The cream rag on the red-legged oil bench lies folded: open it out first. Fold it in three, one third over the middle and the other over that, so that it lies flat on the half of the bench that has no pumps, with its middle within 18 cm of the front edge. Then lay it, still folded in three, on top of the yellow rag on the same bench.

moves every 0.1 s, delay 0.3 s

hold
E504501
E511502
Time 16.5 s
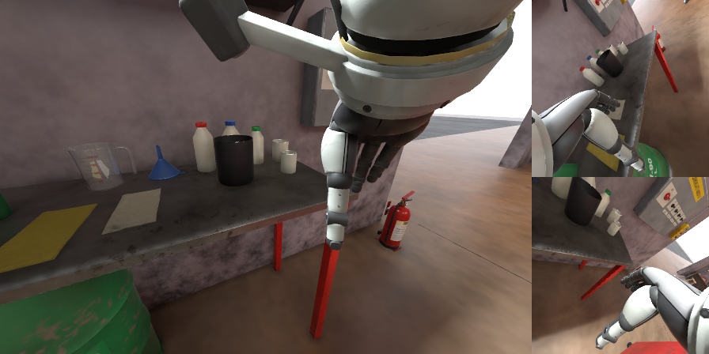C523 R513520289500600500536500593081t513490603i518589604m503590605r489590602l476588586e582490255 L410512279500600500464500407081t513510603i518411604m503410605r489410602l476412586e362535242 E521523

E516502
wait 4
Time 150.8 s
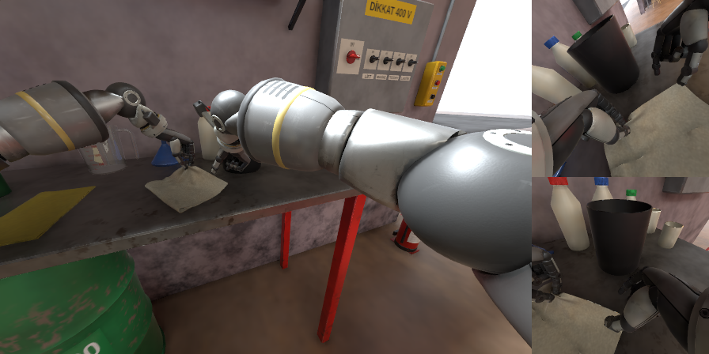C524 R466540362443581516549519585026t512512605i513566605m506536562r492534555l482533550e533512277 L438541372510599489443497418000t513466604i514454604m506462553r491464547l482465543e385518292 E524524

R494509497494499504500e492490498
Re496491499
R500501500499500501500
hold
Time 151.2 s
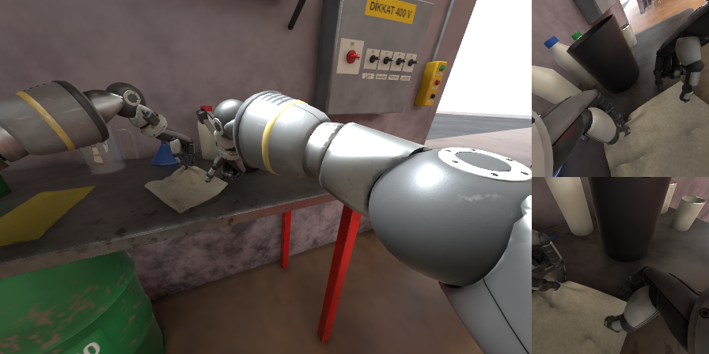C524 R462546361437578504545532583026t512512605i513566605m506536562r492534555l482533550e528516277 L438541372510599489443497418000t513466604i514454604m506462553r491464547l482465543e385518292 E524524

R500500500
hold
hold
hold
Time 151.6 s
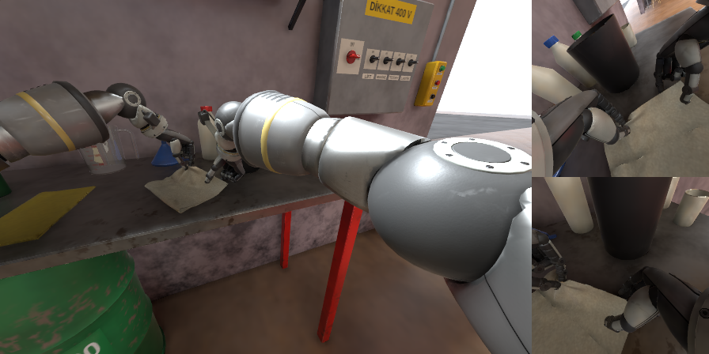C524 R461547361436577503545535582026t512512605i513566605m506536562r492534555l482533550e527514277 L438541372510599489443497418000t513466604i514454604m506462553r491464547l482465543e385518292 E524524

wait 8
Rt500503500i500498500
Rt500505500i500495500 Li502512495
Rt500506500
Rt500505500i500495500
Rt500505500i500495500
Rt500505500i500495500
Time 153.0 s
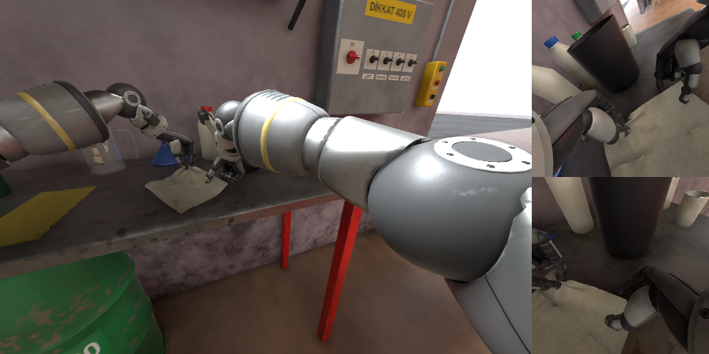C524 R461547361436577503545535583022t512515605i513563605m506536562r492534555l482533550e527514277 L438541372510599489443497418000t513466604i514454604m506462553r491464547l482465543e385518292 E524524

Rt500505500i500495500
Rt500505500i500495500
Rt500505500i500495500
Rt500505500i500495500
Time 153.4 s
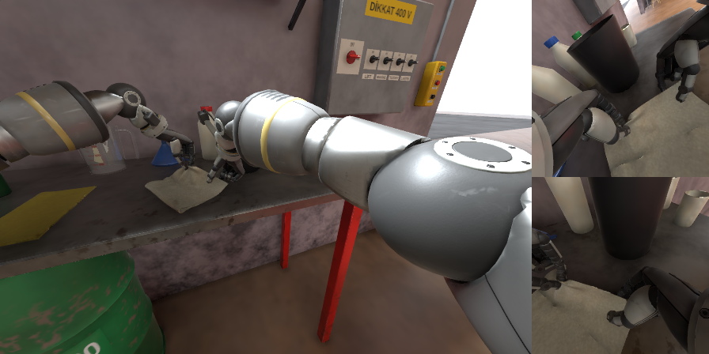C524 R461547361436577503545535583013t512521605i513557605m506536562r492534555l482533550e527514277 L438541372510599489443497418000t513466604i514454604m506462553r491464547l482465543e385518292 E524524

Rt500505500i500495500
Rt500505500i501495500
Rt500505500i501494500
Rt500506500i501494500
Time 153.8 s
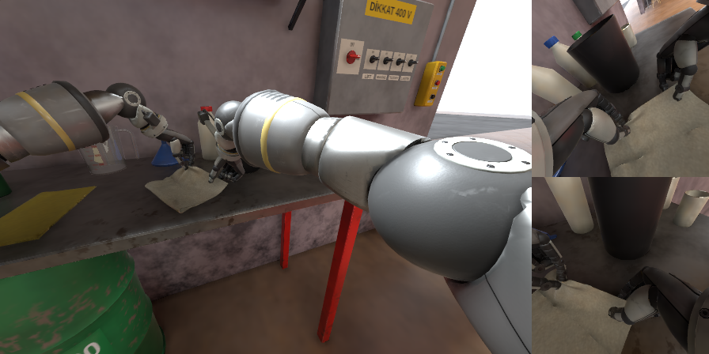C524 R461547361436577503545535583004t513527605i513551606m506536562r492534555l482533550e527514277 L438541372510599489443497418000t513466604i514454604m506462553r491464547l482465543e385518292 E524524

Rt500506500i501494500
Rt500506500i501494499
Rt500508499i501493498
Rt501508497
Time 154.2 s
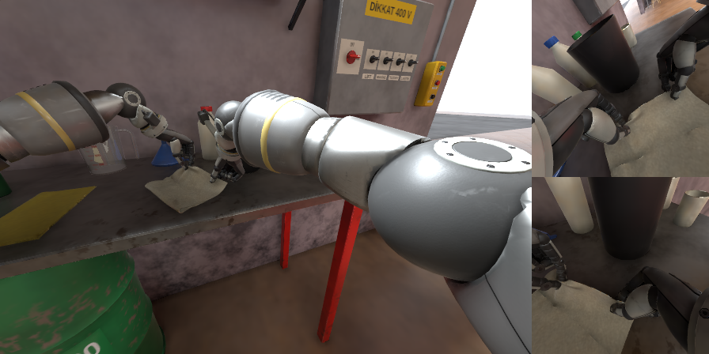C524 R461547361436577503545535583000t513533605i514546606m506536562r492534555l482533550e527514277 L438541372510599489443497418000t513466604i514454604m506462553r491464547l482465543e385518292 E524524

Rt501516494i502485494m500500498r500500498l500501499
Rt502523492i504479491m500500497l500500498
Rt502523492r500500497
Rm500500497l501500498
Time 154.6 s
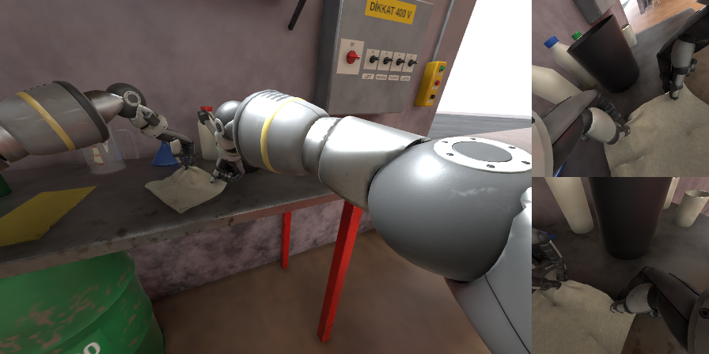C524 R461547361436577503545535583000t513533606i514545606m506536562r492534555l482533550e527514277 L438541372510599489443497418000t513466604i514454604m506462553r491464547l482465543e385518292 E524524

Rm500500497r500500498l501501498
Rr500500498
Rm500500497r500500498l500500498
Rr500500498l500500498
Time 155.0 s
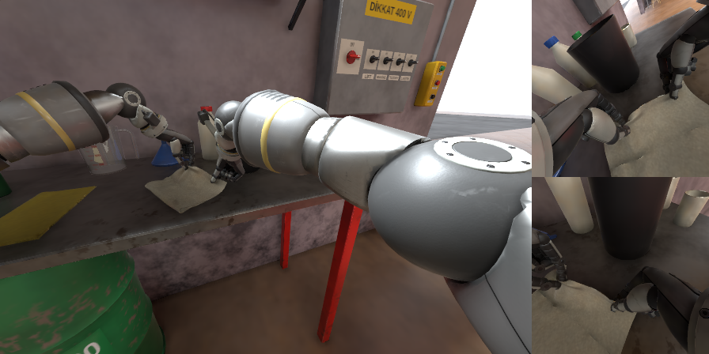C524 R461547361436577503545535583000t512535606i514544606m506537559r492534552l483533547e527514277 L438541372510599489443497418000t513466604i514454604m506462553r491464547l482465543e385518292 E524524

Rm500500497r500500498
R496495497503499498500r500500498l500500498 L498499497502500499500
R490487491509498495500m500500498r500501498l500501499e506491499 L495497493505499497500
R486482485513497494500m500501498l500501499e512489498 L491495489508499496500
R486484483514497494500e511491499 L490495488509500495500
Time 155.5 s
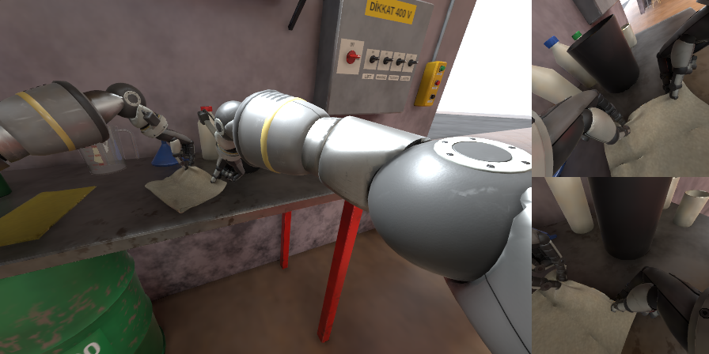C524 R461547361436577503545534583000t512535606i514544606m506537555r492534550l482534544e527514277 L438541372510599489443497418000t513466604i514454604m506462553r491464547l482465543e385518292 E524524

R485489482514498494500r500501499l500501499e508494499 L491498488509500494500
R484493481514498494500e505497500 L489501487510500493500
R484498481515497494500t505521492i504480491e503500501 L489503487510500493500
R486502483515497494500r499501499e502505502 L490504488510500493500
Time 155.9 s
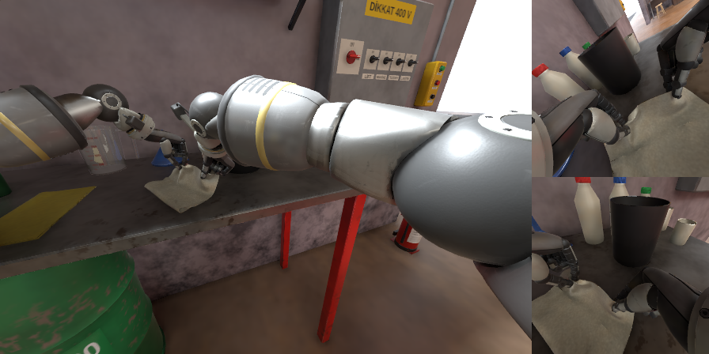C524 R456540355443581515544514589000t510535605i514544606m506538553r492535548l482535543e531510276 L435539368517599501444510418000t513466604i514454604m506462553r491464547l482465543e379522286 E524524

R488507485515498494500e503510502 L491507489509500493500
R489509487515498495500e502514503 L491509490509500494500
R490511488513498495500e501512502 L492510491508500494500
R492512489511498496500e498508502 L494510492507500495500
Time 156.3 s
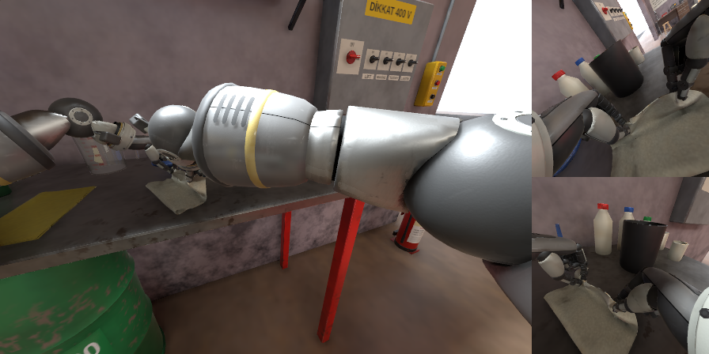C524 R450540348450581531540490591000t509536605i514543605m506538553r492536547l482535542e533510276 L431541363527595515446528421000t513466604i514454604m506462553r491464547l482465543e372530275 E524524

R493514491510498496500e499510502 L494511493507500495500e494508482
R494514492510497497500e500517503 L495511494507500496500
R496511494507498498500e499517503 L496508495504500497500
R498505497503499499500
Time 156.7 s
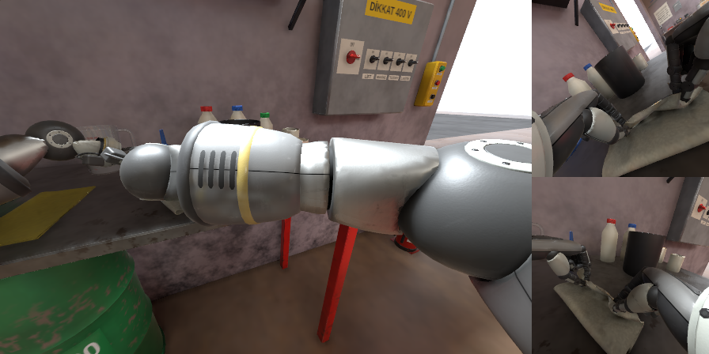C524 R446544343454577544536471588000t509536605i514543605m506538553r491536547l482535542e533514277 L428545360534590526449541425000t513466604i514454604m506462553r491464547l482465543e367536266 E524524

hold
hold
L500500500
hold
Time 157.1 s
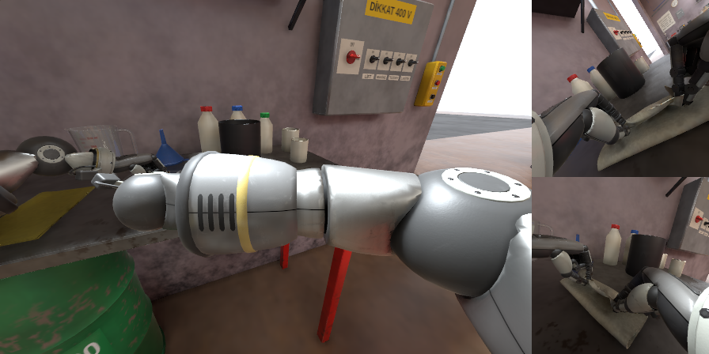C524 R444548341455574549533463587000t509535605i514542605m506538553r491536547l482535542e533520278 L427547358537588530451547427000t513466604i514454604m506462553r491464547l482465543e366538260 E524524

L500501501501500500500
R501500501
hold
hold
hold
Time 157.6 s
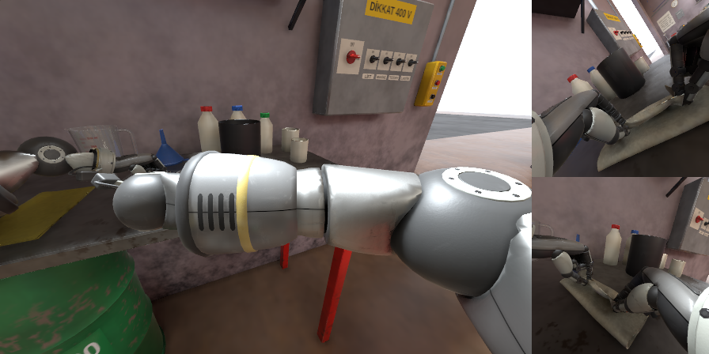C524 R444548342455574549533463587000t509535605i514542605m506538553r491536547l482535542e533520278 L427547359538587531451547427000t513466604i514454604m506462553r491464547l482465543e366538260 E524524

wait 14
R500499500
R500498500t505516494i503486494m500500502r500500501l501499502 L500499500t500493497i501507497m500500502r500500501l500500501
R499497499t504505498i500497498m500499506r500499503 L499497499t500503500i500498500m500501505r500502505l501501504
R498497498t504502499i500499500r500499505l500498504 L498496498t499505501i499496501l501503505
R496497495t505499499i500503500m500500505r500499504 L496497495t499509501i499492501m499501507r500502506l501502505
R494498493m500500505 L494498493t499505501i499495501
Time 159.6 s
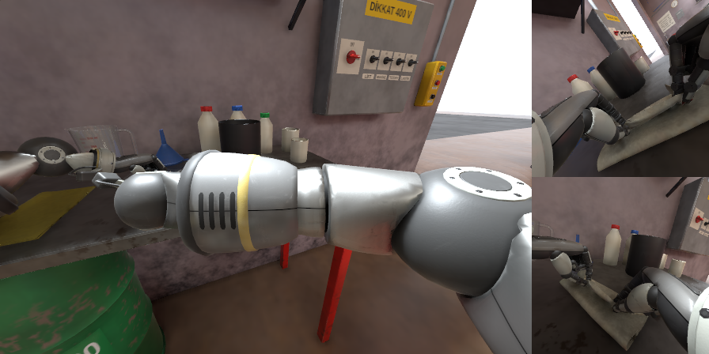C524 R444547342455574549533463587000t509535605i514542605m506538553r491536547l482535543e533520278 L427547359537587531450547427000t513466604i514454604m506462553r491464547l482465543e366538260 E524524

R492498491t505497499i499505500r500500502l500500501 L492499491t500506500i500494500m500501503l500499502
R491499490t504499499i500503500l500500501 L491499490t500501500i500499500m500500501r500500502l500500501
R492497490t501496500i499505500r500500502l501500501 L491497490t500504500i499496500l500500501
R493494491t499497500i500502500l501500501 L492493491499500500500t500502500i499498500
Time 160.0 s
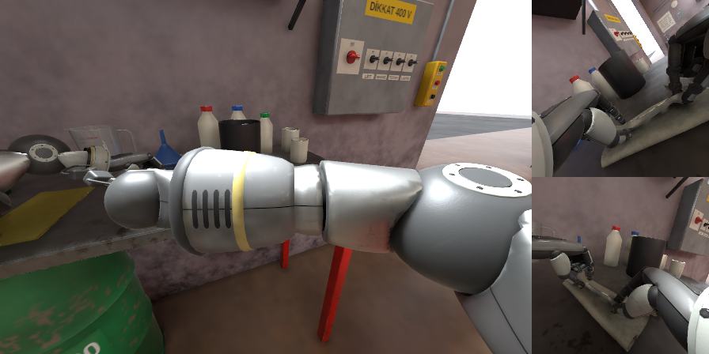C524 R442546339455574549533463587000t512533605i514546605m506537561r491535552l482533547e531519278 L425546356537587531451547427006t512474605i513448605m505464562r492466554l482468549e365539258 E524524

R497484495498500501500t498495501i499504500r500500502l501500501 L493485495496501502500t500505500i500495500
R504476500496501502500t498493500i499506500l500500501 L494478499492501505500t500503500
R514475505494501503500t499491500i499508500l500500501 L497478503489499507500
R519479508492500503500r500499501l500500501e517484497 L501482506487496508500
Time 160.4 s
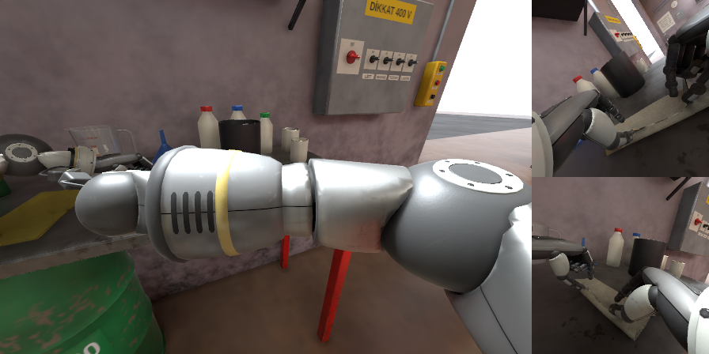C524 R439545336455574549533463587001t514530604i513550605m506537562r491535554l482533548e529518278 L422545353537587531451547427010t512477604i512445605m505464562r492466556l482468550e364541255 E524524

R523480511492500503500i500504500e520479495 L503485508486495509500
R522482510492500503500 L503486507487496508500
R514489506 L502491504492497505500
R505496502498500501500l500500501
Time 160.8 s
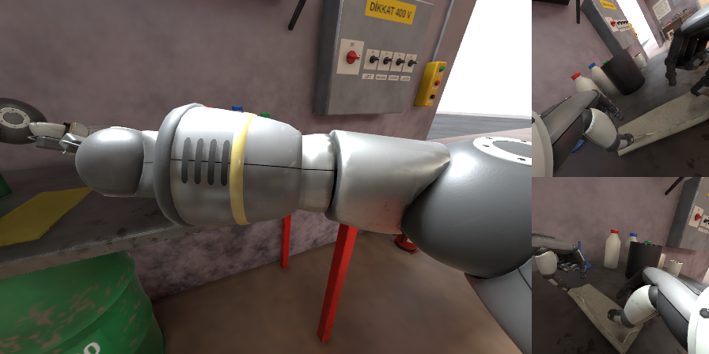C524 R444535337453577543535471589013t512521604i512557605m506537563r491534555l482533549e533512277 L420536353529594518448531420015t512479604i513441605m505464562r492466556l482468550e366536263 E524524

hold
R500500500
R500500500 L500499500
R499494500501500499500e499494498 L499494500501500500500e500497500
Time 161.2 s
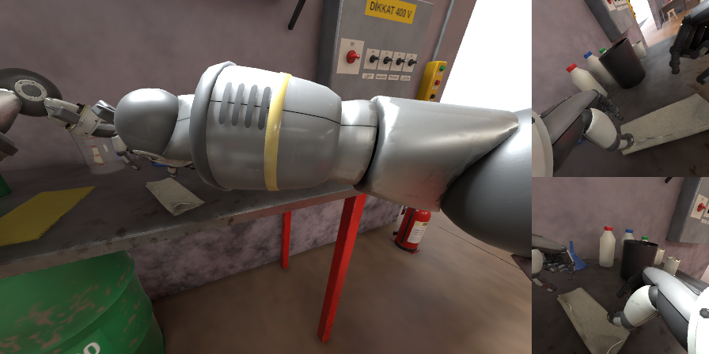C524 R450530339450578538536479591015t512520604i513559605m506537563r491534556l482533550e538509276 L421533355521598507450517415015t512479604i513441605m505464562r492466556l482468550e369531270 E524524

R499484498e497485494 L499485499e500491500
R499475497e497479491 L499475497501501500500e500485500
R499474497501500500500e497478490 L499473497502501499500e500481500
R499480499e497481491 L500480499e499481498
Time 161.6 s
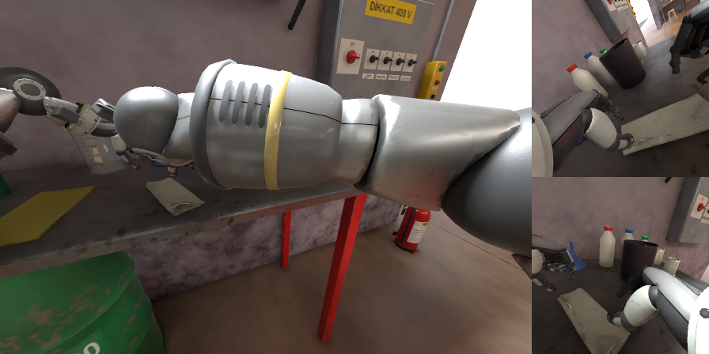C524 R450529339450578538536479591015t512520604i513559605m506537563r491534556l482533550e538508275 L420532355521597508450517415015t512479604i513441605m505464562r492466556l482468550e369531270 E524524

R500484500e497483491 L500484500e499480497
R500484500e497483490 L500484500e499478496
R500481499501500500500e496480489 L500481499e499475495
R500481499e495479488 L500481499e498472494
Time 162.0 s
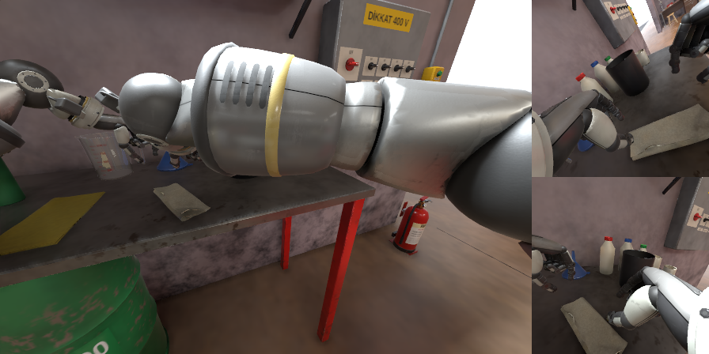C524 R451526343451578539536477591015t512520604i513559605m506537563r491534556l482533550e538505275 L422529358522597509450520416015t512479604i513441605m505464562r492466556l482468550e371529274 E524524

R501481501e494478486 L500480500e499468494
R501481501499500500500e493478485 L500480501e499464493
R501484501e492480485 L501484502499500501500e499458492
R501492503498500501500e493484487 L501491503e499455490
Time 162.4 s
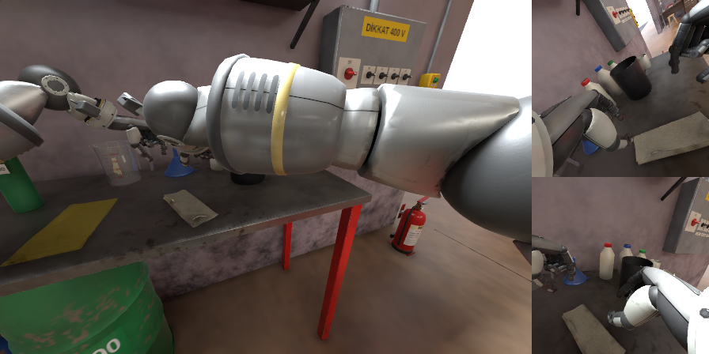C524 R454528348451578540536476590015t512520604i513559605m506537563r491534556l482533550e539507277 L425530364522597509450520416015t512479604i513441605m505464562r492466556l482468550e373529278 E524524

R502501504e496494493 L501501504498499501500e500469494
L500507504e501488498
R501503503
R500498501500500500500
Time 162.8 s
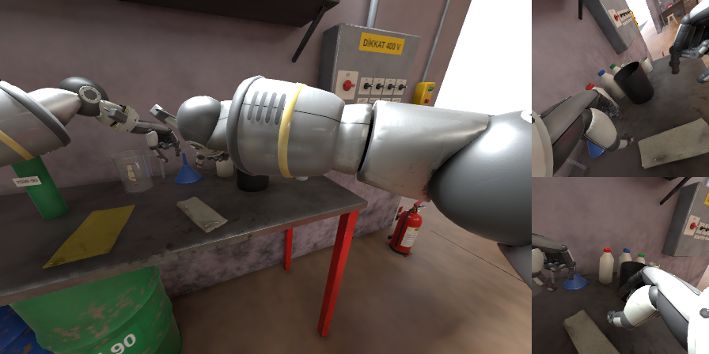C524 R458532357451578538536478591015t512520604i513559605m506537563r491534556l482533550e540510279 L429534373521597509449519416015t512479604i513441605m505464562r492466556l482468550e377524284 E524524

hold
R500497499 Lt500501500
R511502507499500499500 L500505501499495500500t500504500i499497500
R526504514497500499500 L501511503498489501500
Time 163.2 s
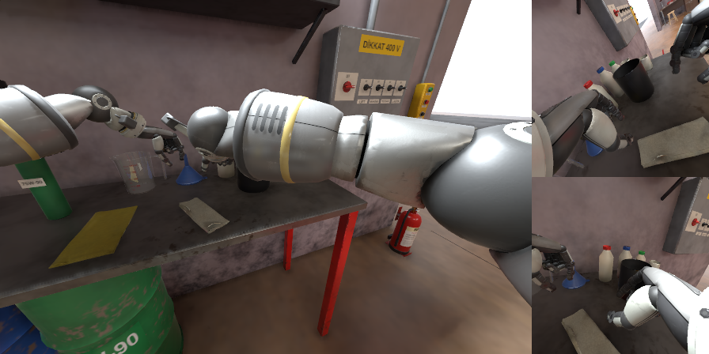C524 R459535359450578537536479591015t512520604i513559605m506537563r491534556l482533550e540511280 L429537375521598507450517415015t512479604i513441605m505464562r492466556l482468550e377521284 E524524

R535504517497501499500 L501512503498486502500i500498500
R536503518497501499500 L501512503498486502500
R534504518496500498500 L500513504498486501500
R534505519496500498500 L501513504498485501500
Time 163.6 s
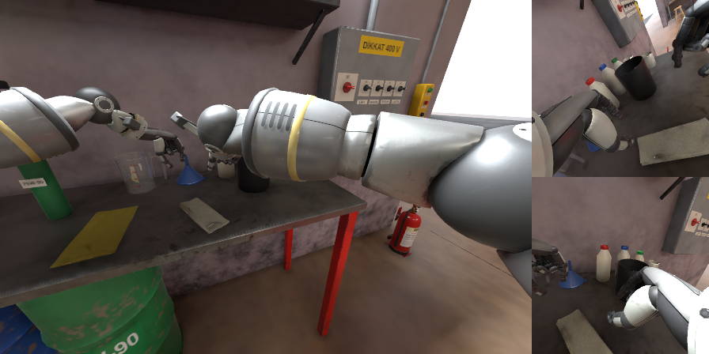C524 R464536362451579536536481591015t512520604i513559605m506537563r491534556l482533550e543512280 L429539375520598507456515411019t512482604i512439605m505464562r492466556l482468550e377522284 E524524

R535504518497500498500 L501513503498485501500
R535503518497500498500 L501513503498486502500
R535504518497501499500 L501513504498486502500
R535505519496501499500 L501513504498485501500
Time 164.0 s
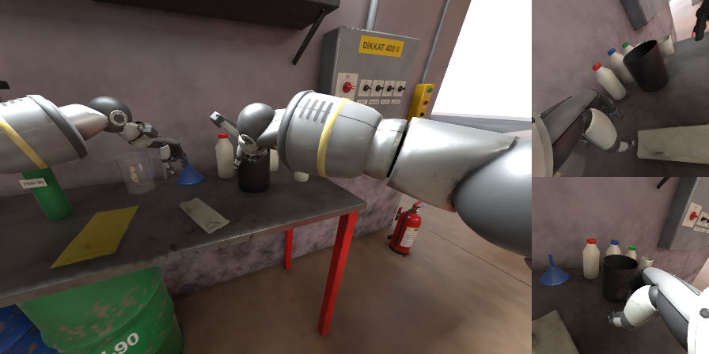C524 R479538370453582532536485592015t512520604i513559605m506537563r491534556l482533550e549514280 L430545377516598508476512404020t512483604i513439605m505464562r492466556l482468550e378522285 E524524

R535505519496501498500 L501513504497485501500
R533504517497500498500 L500513503497486501500
R522503511498500499500 L500513504498486502500
R509501505 L501514504498485502500
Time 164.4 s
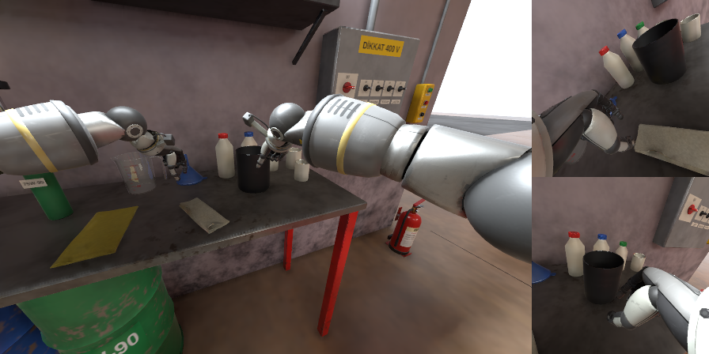C524 R494540377455585528536489592015t512520604i513559605m506537563r491534556l482533550e553517280 L430551378512599508497509400020t512483604i513439605m505464562r492466556l482468550e379519286 E524524

L501513504498485501500
L501513503498486501500
L501513503498486502500
L501513504498485502500
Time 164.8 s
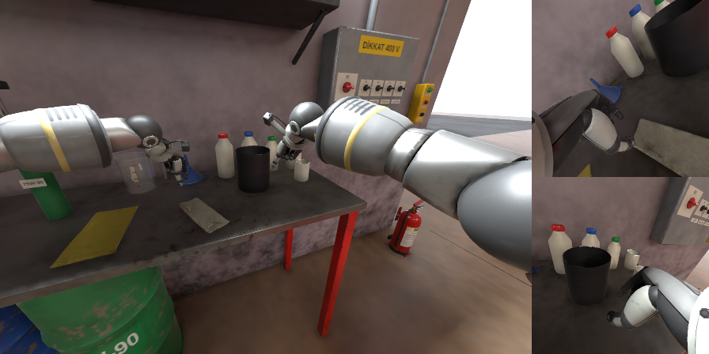C524 R504541382456586525536491593015t512520604i513559605m506537563r491534556l482533550e552519280 L430557380507600506521505402020t512483604i513439605m505464562r492466556l482468550e384512291 E524524

R500500500 L501513504497485501500
L500513504497486501500
L500513504498486501500
L501514504498485502500
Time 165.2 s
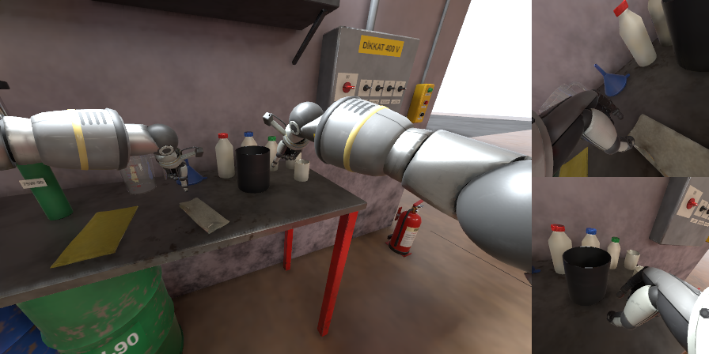C524 R504541382456586525536491593015t512520604i513559605m506537563r491534556l482533550e552519280 L430562381505600505539503408020t512483604i513439605m505464562r492466556l482468550e389509294 E524524

L501514504498485502500
L501513504498486501500
L500508502498491501500
L500503501
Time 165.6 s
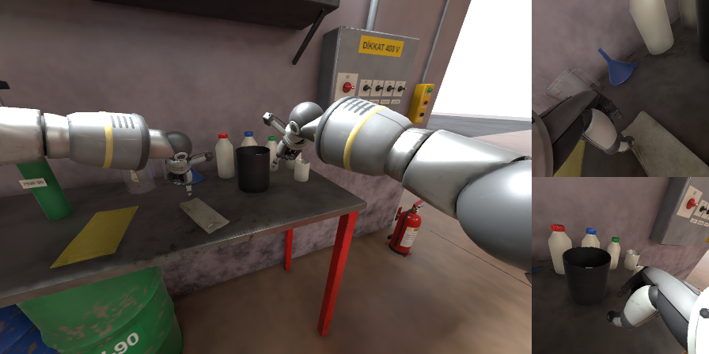C524 R504541382456586525536491593015t512520604i513559605m506537563r491534556l482533550e552519280 L430568383502600502558500419020t512483604i513439605m505464562r492466556l482468550e397506300 E524524

L500500500500499500500
hold
hold
hold
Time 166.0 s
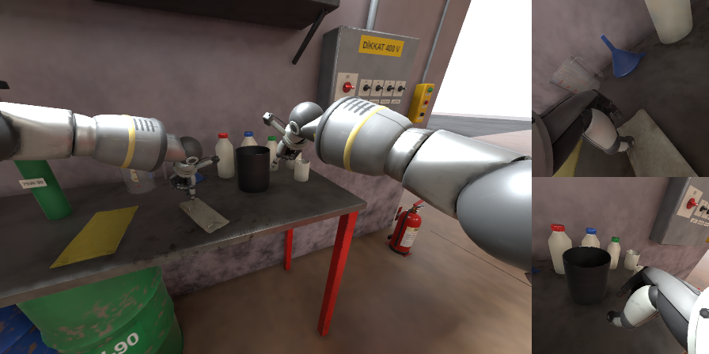C524 R504541382456586525536491593015t512520604i513559605m506537563r491534556l482533550e552518280 L430572384500600500569500427020t512483604i513439605m505464562r492466556l482468550e402505304 E524524

hold
L500499500
L499499500
hold
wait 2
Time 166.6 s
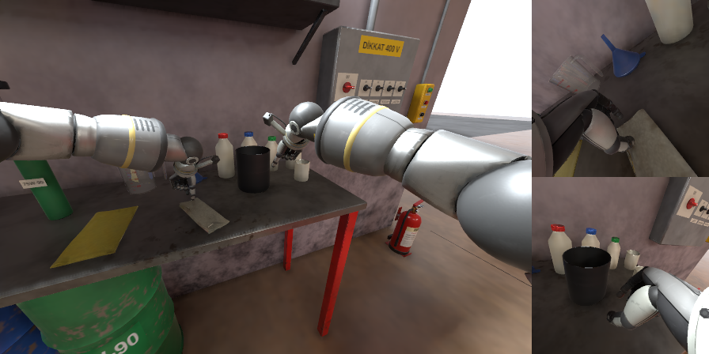C524 R504541382456586525536491593015t512520604i513559605m506537563r491534556l482533550e552519280 L430572384500600500569500428020t512483604i513439605m505464562r492466556l482468550e402505304 E524524

L501510500
L502520501501500501500
R500500500 L502521501
L501515501
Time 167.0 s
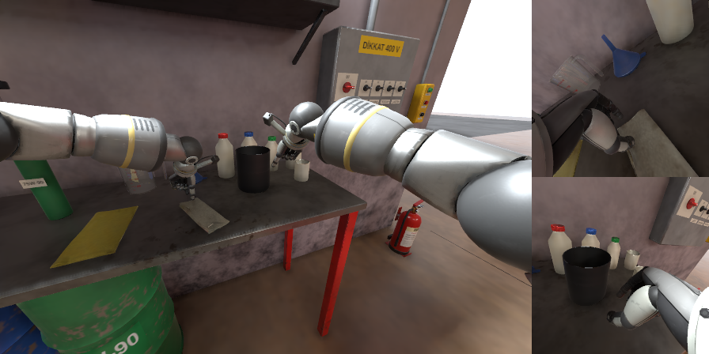C524 R504541382456586525536491593015t512520604i513559605m506537563r491534556l482533550e552519280 L430572384501600500569500428020t512483604i513439605m505464562r492466556l482468550e402505304 E524524

L500508500
hold
hold
hold
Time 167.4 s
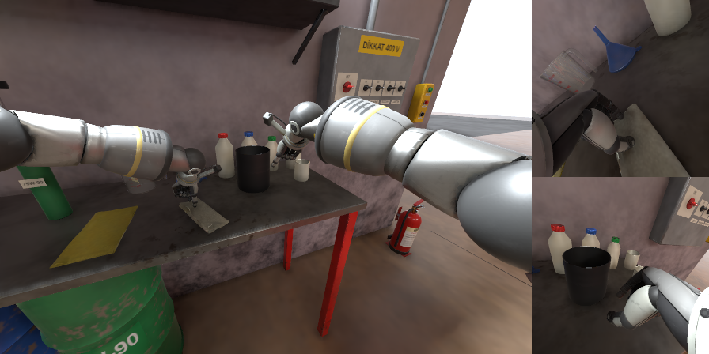C524 R504541382456586525536491593015t512520604i513559605m506537563r491534556l482533550e552518280 L431579384500600501569501428020t512483604i513439605m505464562r492466556l482468550e404507306 E524524

L499501500500500501500
R499500500 L499503501
hold
hold
Lt501499500i499499500
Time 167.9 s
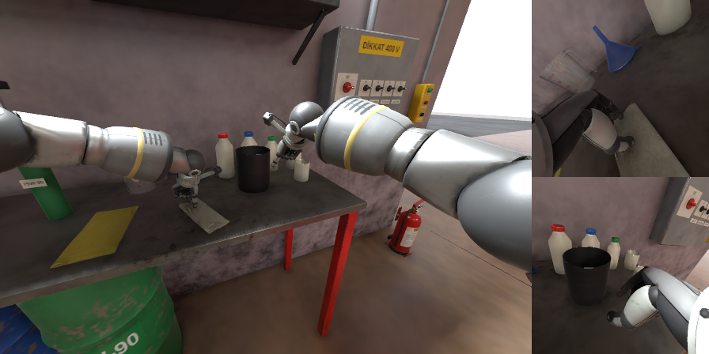C524 R504541382456586526536491593015t512520604i513559605m506537563r491534556l482533550e553518280 L431580384499600501569501427020t512483604i513439605m505464562r492466556l482468550e404507306 E524524

hold
Lt501497500i500501500
Lt501495500i500504500
hold
Lt500496500i500504500
Lt500496500i500504500
Lt500496500i500505500
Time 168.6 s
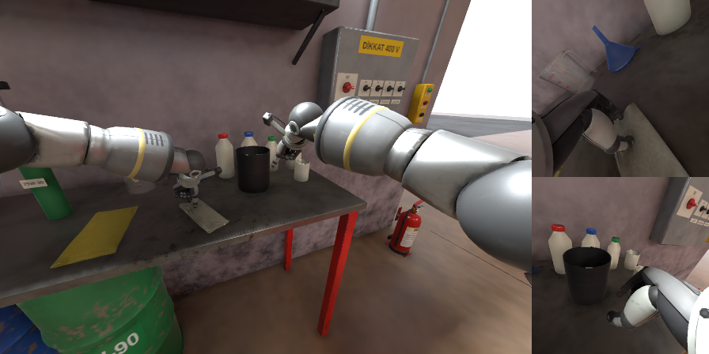C524 R504541382456586525536491593015t512520604i513559605m506537563r491534556l482533550e552519280 L431580385499600501569502427018t512482604i513440605m505464562r492466556l482468550e404507307 E524524

Lt500496500i500505500
Lt500496500i500505500
L500502499500500500500t500496500i501505500
Lt500496500i501505500
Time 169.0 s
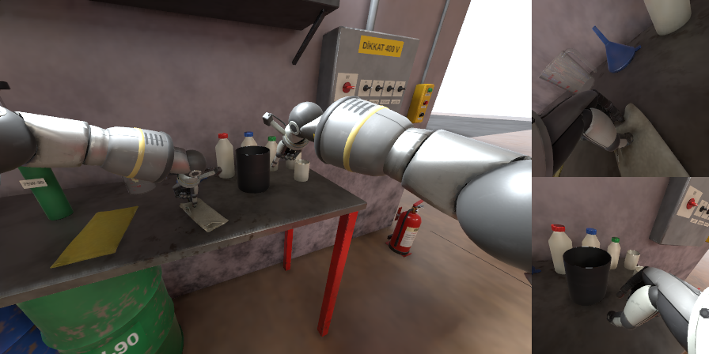C524 R504541382456586525536491593015t512520604i513559605m506537563r491534556l482533550e552519280 L431580385499600501569502427010t513477604i512445605m505464562r492466556l482468550e404507307 E524524

Lt500496500i501505500
Lt500496500i500505500
Lt500495500i500506500
Lt500495500i501506500
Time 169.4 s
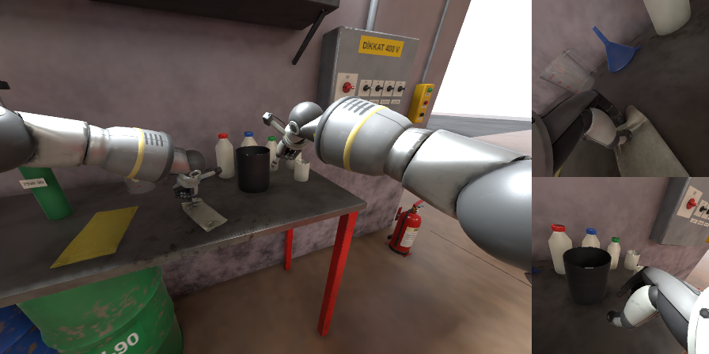C524 R504541382456586525536491593015t512520604i513559605m506537563r491534556l482533550e552519280 L431580384498600501569502427004t513473604i513449605m505464562r492466556l482468550e404507306 E524524

Lt500494500i501507499
Lt500493500i501508498
Lt500492499i500504499
L499503500t501491497i502508497
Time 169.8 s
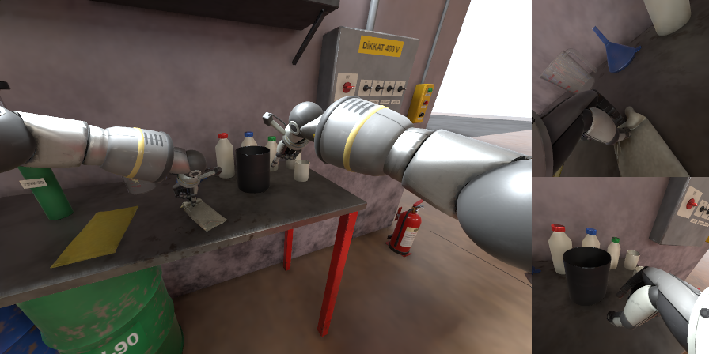C524 R504541382456586526536491593015t512520604i513559605m506537563r491534556l482533550e552518280 L431580384498600501569502427000t513470605i513453606m505464562r492466556l482468550e404507306 E524524

Lt502484494i503516494m500500498r500500498l500499498
Lt503477490i504523489m500500497l501500498
Lt503476490i505524489r500500497l501500498
Lm500500497l501500498
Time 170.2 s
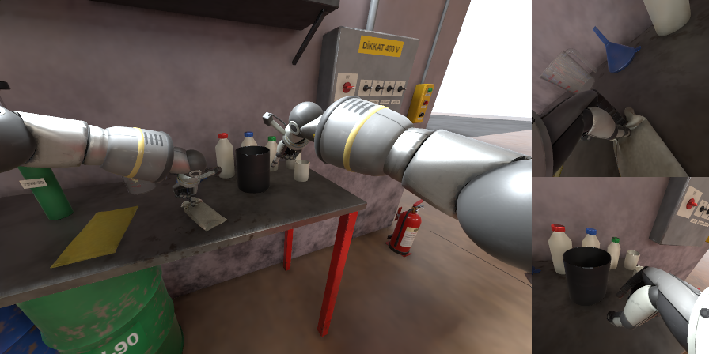C524 R504541382456586526536491593015t512520604i513559605m506537563r491534556l482533550e552518280 L431580385499600501569502427000t512468606i514455606m505464562r492466556l482468550e404507306 E524524

Lr500500498
Lm500500497r500500498l500500498
Lr500500498l500500498
L500502500m500500497r500500498
L500497500r500500498l500499498
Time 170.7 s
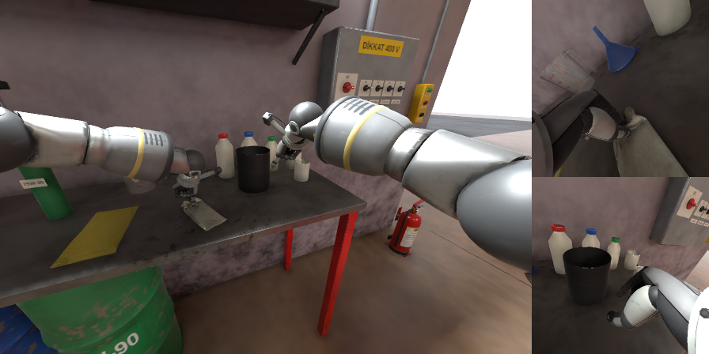C524 R504541382456586526536491593015t512520604i513559605m506537563r491534556l482533550e552518280 L431580385499600501569502427000t512469606i514456606m505463557r492466551l482467546e404507306 E524524

L500490499m500500498r500500498
L501482498500500499500m500499498r500499498
L503477496l500499499
L505476495r500499499
L506478496r500499499l500499499
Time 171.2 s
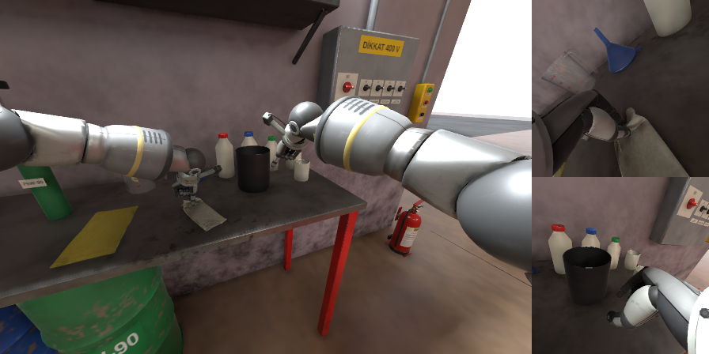C524 R504541382456586525536491593015t512520604i513559605m506537563r491534556l482533550e552518280 L431578384499600501569502428000t512469606i514456606m505463554r492467549l482466544e404506306 E524524

L504486497
Lr500499499
hold
hold
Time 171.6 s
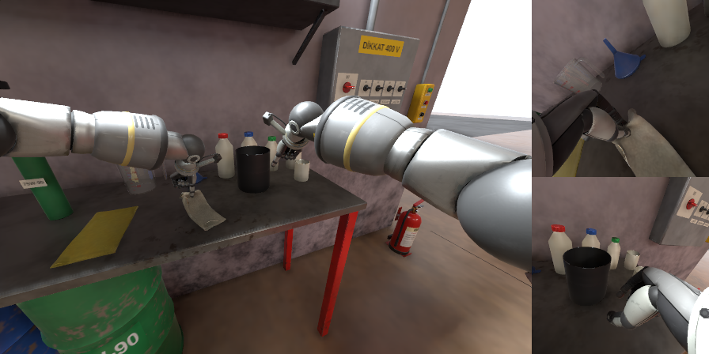C524 R504541382456586526536491593015t512520604i513559605m506537563r491534556l482533550e552518280 L432568383499600501569501428000t512469606i514456606m505462553r492465548l482465543e402503303 E524524

L500500501
hold
L503492497
L508477492500501500500
L513465488
